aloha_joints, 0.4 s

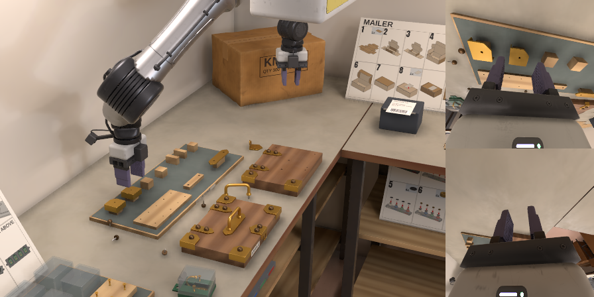R joints 29 79 -93 122 36 -48 -55, 197 -400 948, 0 0 -100, -86 -50 0, 30. L joints 28 49 -75 98 44 -64 -125, 356 277 878, 0 -1 -100, 1 -100 1, 52. Torso joints 587. Base. Camera -539 1464 1648, 42 -80 -43, -89 -46 -1
[0.494, 0.853, -1.312, 1.712, 0.775, -1.118, -2.176, 0.55, 0.498, 1.387, -1.624, 2.128, 0.622, -0.836, -0.964, 0.32, 0.587, 0.000, 0.000, 0.000]

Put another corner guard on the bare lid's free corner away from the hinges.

[0.492, 0.849, -1.312, 1.701, 0.772, -1.112, -2.177, 0.55, 0.498, 1.387, -1.624, 2.128, 0.622, -0.836, -0.964, 0.32, 0.587, 0.000, 0.000, -0.001]
